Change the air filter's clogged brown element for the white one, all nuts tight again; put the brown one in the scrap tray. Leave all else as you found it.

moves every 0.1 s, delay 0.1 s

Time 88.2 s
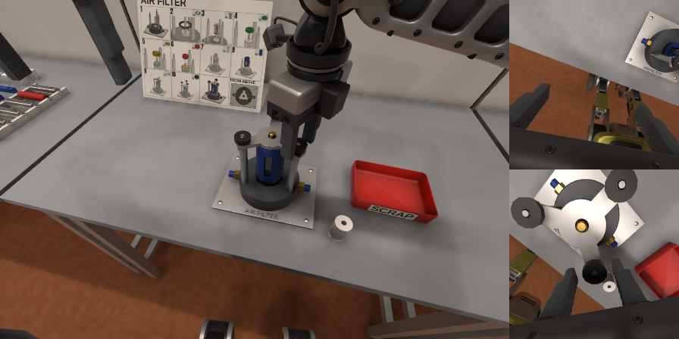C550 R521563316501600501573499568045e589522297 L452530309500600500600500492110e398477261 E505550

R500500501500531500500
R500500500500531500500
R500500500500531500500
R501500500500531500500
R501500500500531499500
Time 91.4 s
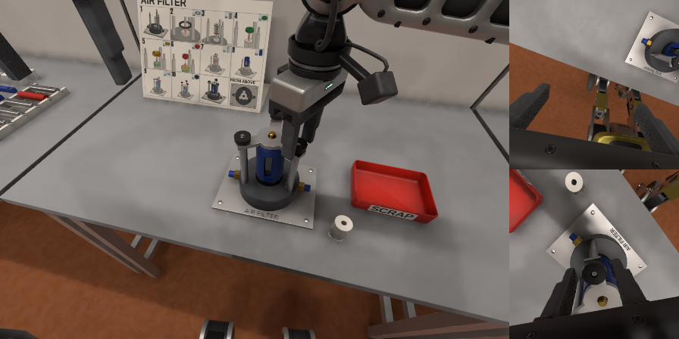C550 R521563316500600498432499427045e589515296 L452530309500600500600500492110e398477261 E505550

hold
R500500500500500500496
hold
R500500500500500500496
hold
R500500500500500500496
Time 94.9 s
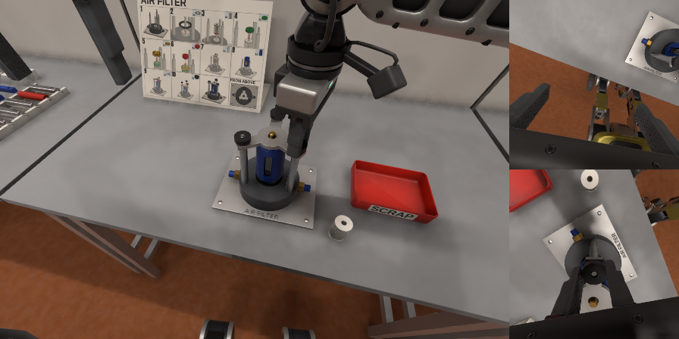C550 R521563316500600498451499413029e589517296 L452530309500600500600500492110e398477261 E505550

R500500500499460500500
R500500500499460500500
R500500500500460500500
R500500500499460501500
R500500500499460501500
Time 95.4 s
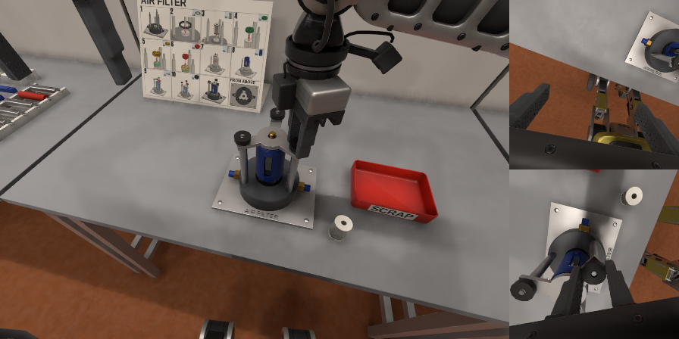C550 R521563316502600499531498405029e588519297 L452530309500600500600500492110e398477261 E505550

R500500500500460500500
R500500500500459500500
R500500500500459500500
R500500500500460500500
R500500500499460500500
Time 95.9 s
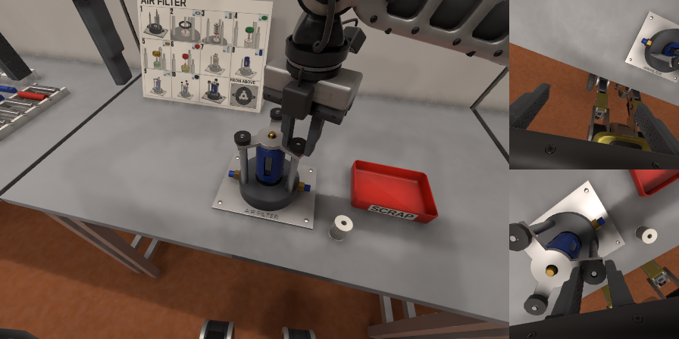C550 R521563316502600499584498445029e588521298 L452530309500600500600500492110e398477261 E505550

R500500500499460500500
R500500500500460500500
R500500500500460500500
R500500500499460500500
R500500500499460500500
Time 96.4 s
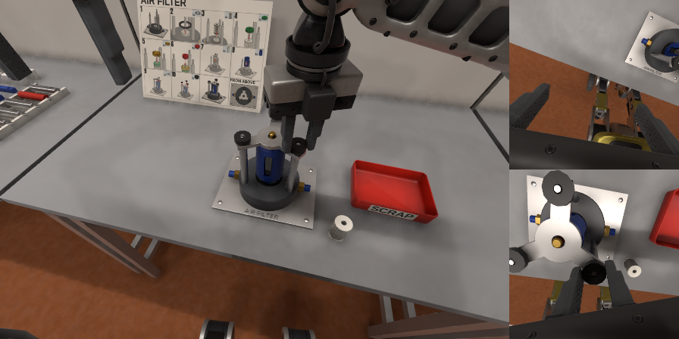C550 R521563316502600500599498516029e588523298 L452530309500600500600500492110e398477261 E505550

R500500500500460501500
R500500500500468501500
R500500500500484500500
hold
hold
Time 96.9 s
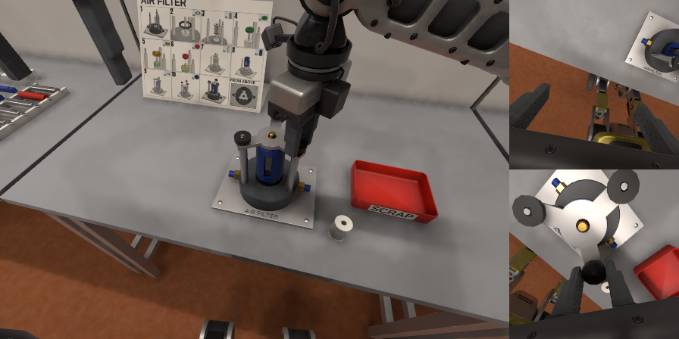C550 R521563316501600501568499573029e588525298 L452530309500600500600500492110e398477261 E505550

R500500500500500500500
hold
Re501495499
R500499500
hold
R501498500e501493499
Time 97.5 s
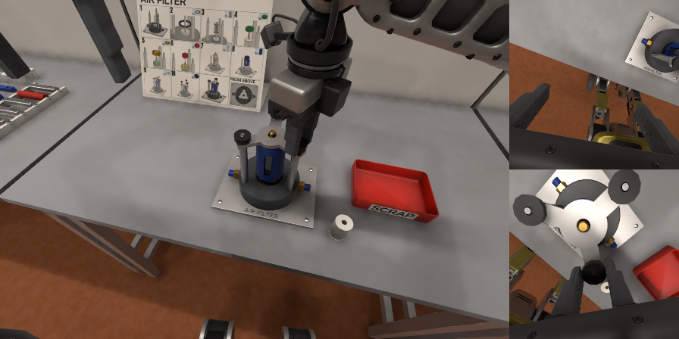C550 R521562316501600501568499574029e588523298 L452529309500600500600500492110e398477261 E505550

R500500500e500500500
hold
hold
L500500500
hold
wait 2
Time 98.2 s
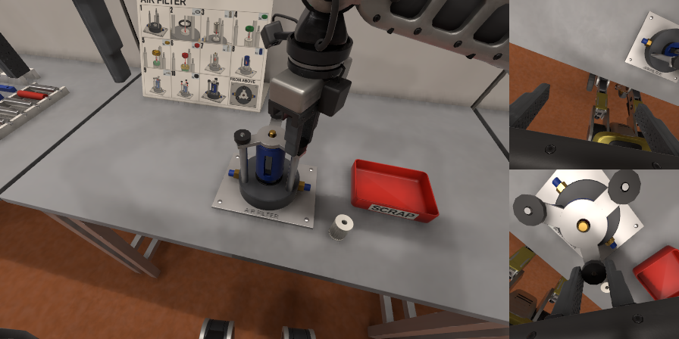C550 R521562316501600501568499574029e588523298 L452529309500600500600500492110e398477261 E505550

hold
hold
hold
hold
hold
hold
hold
hold
hold
hold
R500500500500500500516
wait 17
Re501495499
R500499500
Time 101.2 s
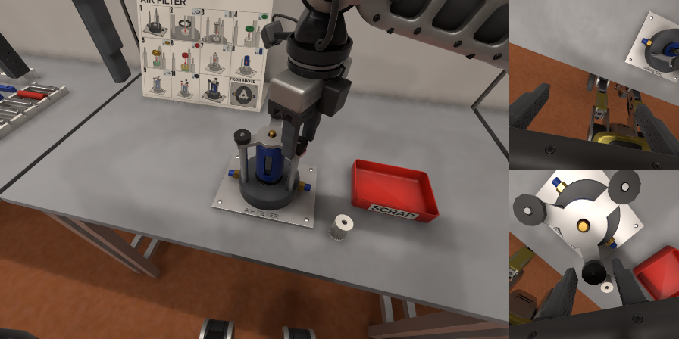C550 R521562316501600501568499574045e588523298 L452529309500600500600500492110e398477261 E505550

hold
Re501494499
hold
hold
hold
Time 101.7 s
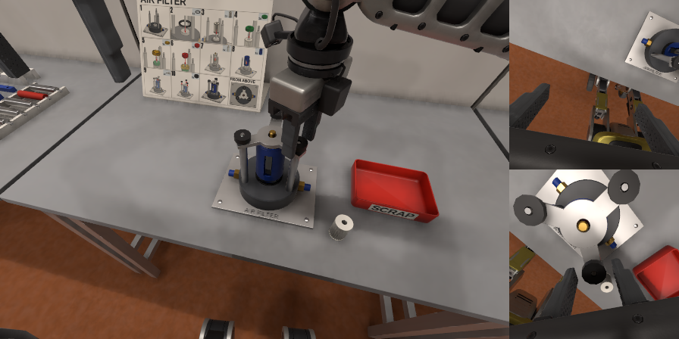C550 R521562316501600501568499574045e589520297 L452529309500600500600500492110e398477261 E505550

hold
R500500500500507500500
R500500500500519500500
R500500501500528500500
R500500500500531500500
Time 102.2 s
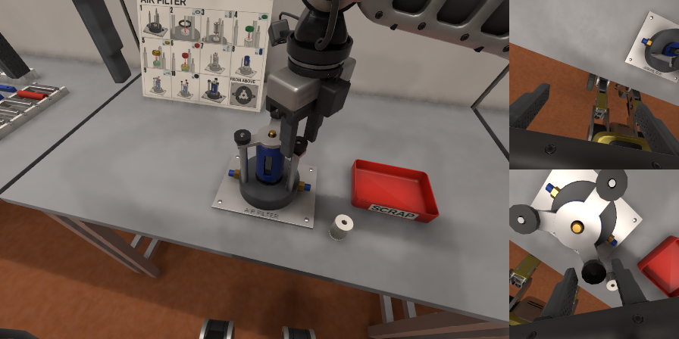C550 R521562316501600501580499560045e589520297 L452529309500600500600500492110e398477261 E505550

R500500500500531500500
R500500500500531500500
R500500500500531500500
R500500499500531500500
R500500499500531499500
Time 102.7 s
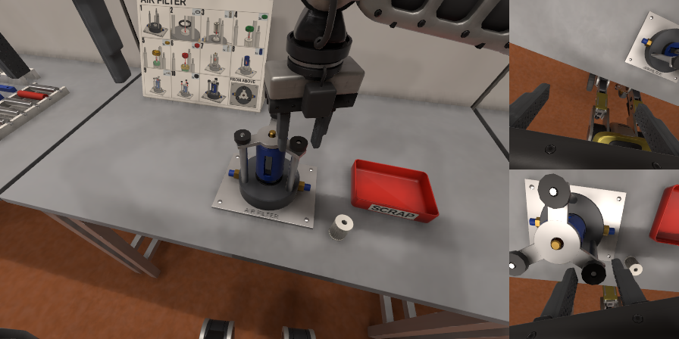C550 R521562316502600500600498506045e589518297 L452529309500600500600500492110e398477261 E505550

R500500500500531499500
R500500500501531500500
R500500500501531500500
R500499500500531500500
R500499500500531500500
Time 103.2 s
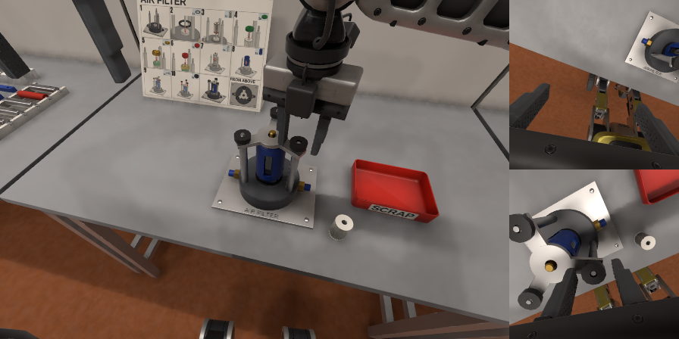C550 R521562316502600500589498455045e588517297 L452529309500600500600500492110e398477261 E505550

R500500500500531500500
R500500500500531500500
R500500500500531500500
R500500500500531500500
R500500500500531500500
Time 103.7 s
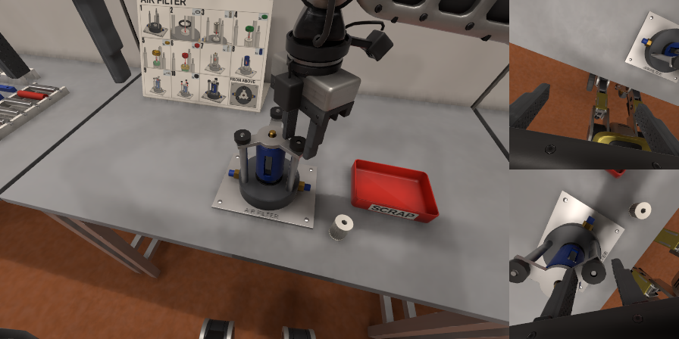C550 R521562316502600498550498414045e588516297 L452529309500600500600500492110e398477261 E505550

R500500500500531500500
R500500500500531500500
R500500500500531500500
R500500500501531499500
R500500500501531499500
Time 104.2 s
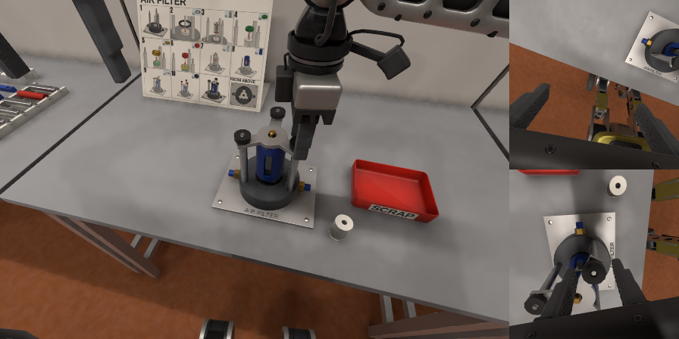C550 R521562316501600498495498400045e589514296 L452529309500600500600500492110e398477261 E505550

R499500500500531500500
R499500500500531500500
R500500500500531500500
R500500500500524500500
R500500500500512500500
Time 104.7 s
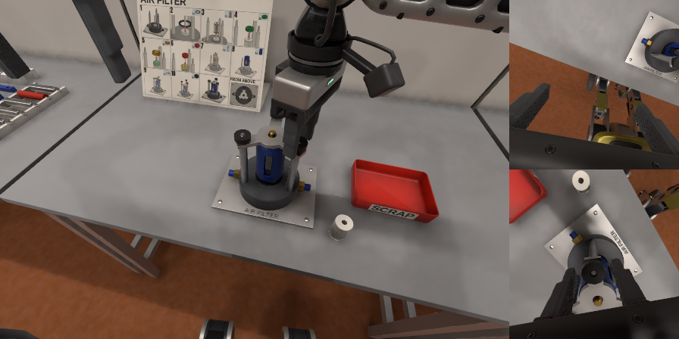C550 R521562316500600498437498423045e589513296 L452529309500600500600500492110e398477261 E505550

hold
hold
hold
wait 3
R500500500500500500496
hold
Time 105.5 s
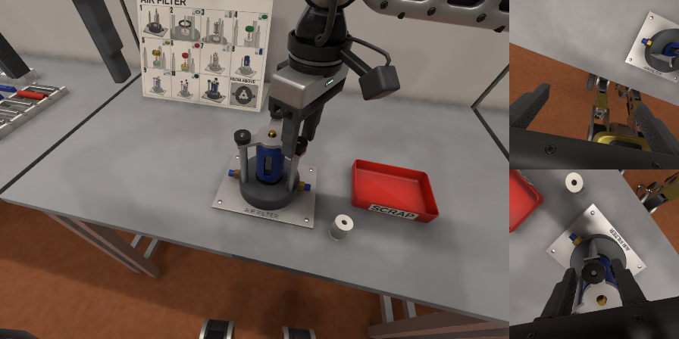C550 R520562316500600498432498426045e589512296 L452529309500600500600500492110e398477261 E505550

R500500500500500500496
hold
R500500500500500500496
hold
R500500500500500500496
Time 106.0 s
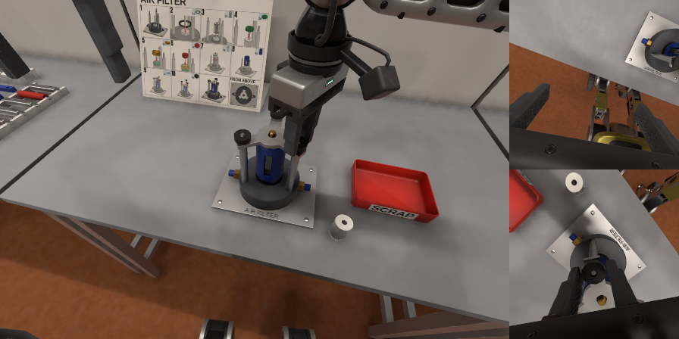C550 R520562316500600498432498426033e589512296 L452529309500600500600500492110e398477261 E505550

hold
R500500499500500500496
hold
R500500500500500500496
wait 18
R500500499500491500500
R500500499500475500500
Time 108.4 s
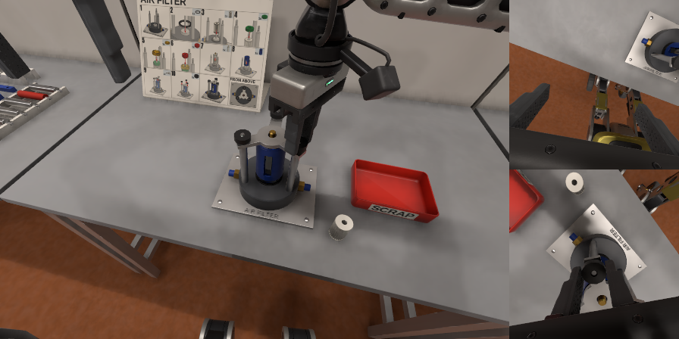C550 R521562316500600498433499425029e589512296 L452529309500600500600500492110e398477261 E505550

R500500499500464500500
R500500500499460500500
R500500500499460500500
R500500500500460501500
R500500500500460501500
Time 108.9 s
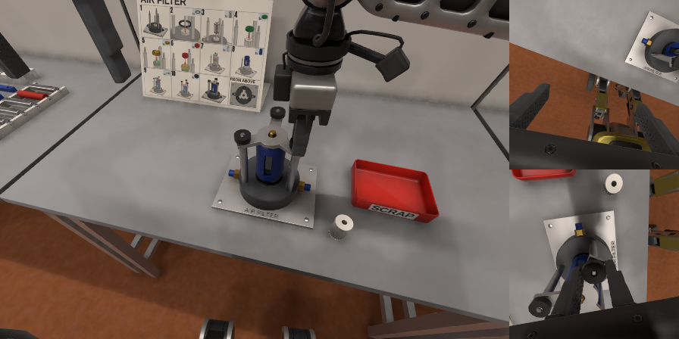C550 R521562316501600498487498401029e589515296 L452529309500600500600500492110e398477261 E505550

R500500500499460500500
R500500500499460500500
R500500500499460500500
R500500500500459500500
R500500500500459500500
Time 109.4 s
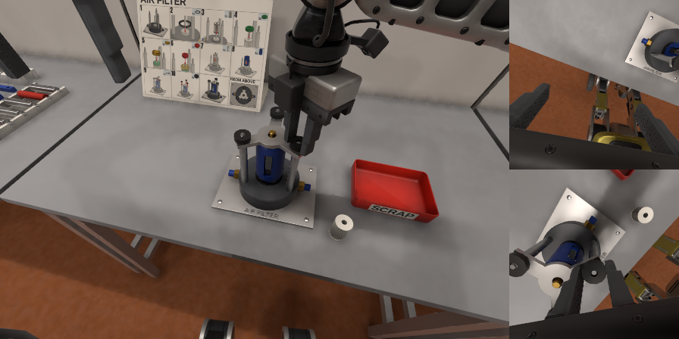C550 R521562316502600499564498423029e588518297 L452529309500600500600500492110e398477261 E505550

R500500500499460500500
R500500500499460500500
R500500500499460500500
R500500500500460500500
R500500500500460500500
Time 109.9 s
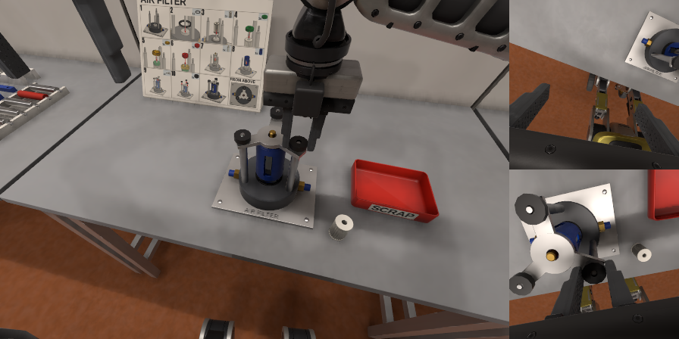C550 R521562316502600500598498480029e588520298 L452529309500600500600500492110e398477261 E505550

R500500500500460500500
R500500500500460500500
R500500500499460500500
R500500500499460500500
R500500500500468500500
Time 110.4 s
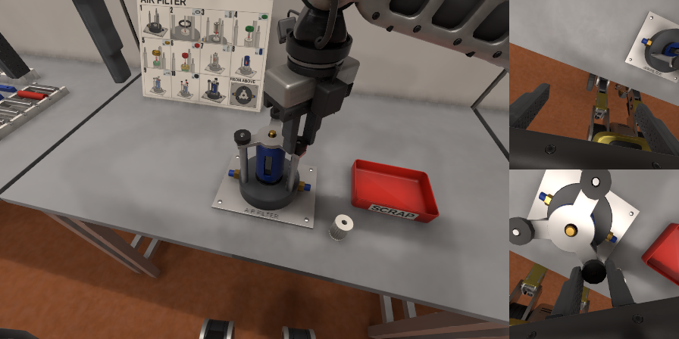C550 R521562316502600501582498558029e588522298 L452529309500600500600500492110e398477261 E505550

R500500500500484501500
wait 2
R500500500500500500500
hold
R500499500e501495499
hold
